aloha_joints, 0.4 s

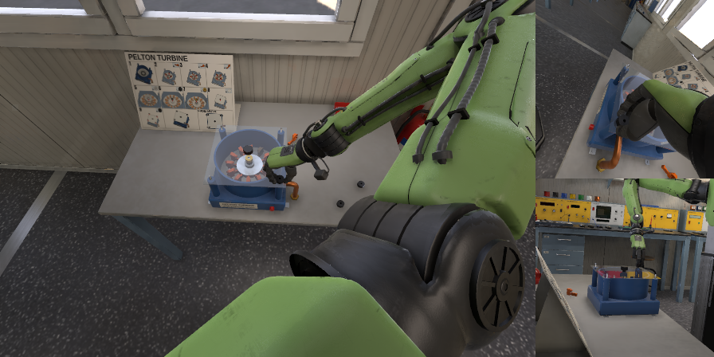R joints -51 109 124 -11 79, 374 -290 174, 1 0 -100, 80 60 0, 17, tips 15 29 124, 25 59 126, 6 61 125, -10 43 56. Torso joints 742. Base. Head -37 57. Camera 104 -42 744, 43 -33 -84, -61 -80 0
[-0.891, 1.900, 2.159, -0.196, 1.383, 0.17, 0.015, 0.029, 0.124, 0.025, 0.059, 0.126, 0.006, 0.061, 0.125, -0.010, 0.043, 0.056, 0.742, 0.000, 0.000, 0.000, -0.651, 1.000]

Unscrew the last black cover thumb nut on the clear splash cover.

[-0.911, 1.990, 2.052, 0.074, 1.211, 0.02, 0.016, 0.050, 0.117, 0.022, 0.048, 0.122, 0.005, 0.054, 0.122, -0.010, 0.044, 0.055, 0.742, 0.000, 0.000, 0.000, -0.650, 1.000]
